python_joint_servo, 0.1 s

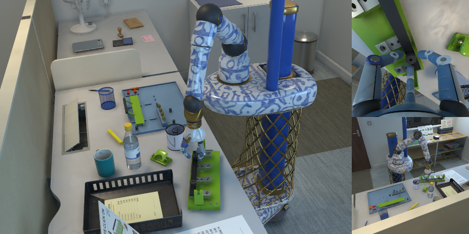R joints -50 45 -2 115 3 21 115, 332 304 70, 0 -1 -100, 36 -93 1, 37, tips 0 -26 146, 23 14 147, -23 13 146. Torso joints 593. Base. Camera 635 1588 1106, -15 -83 -54, -97 22 -6
arm.servo_j([-0.870, 0.793, -0.032, 2.001, 0.052, 0.359, 2.003])
arm.gripper.move(0.037)
arm.move_thumb(0.000, -0.026, 0.146)
arm.move_index(0.023, 0.014, 0.147)
arm.move_middle(-0.023, 0.013, 0.146)
torso.move(0.593)
base.move(0.000, 0.000, 0.000)

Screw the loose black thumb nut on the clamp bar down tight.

arm.servo_j([-0.787, 0.790, 0.062, 2.007, -0.129, 0.357, 1.676])
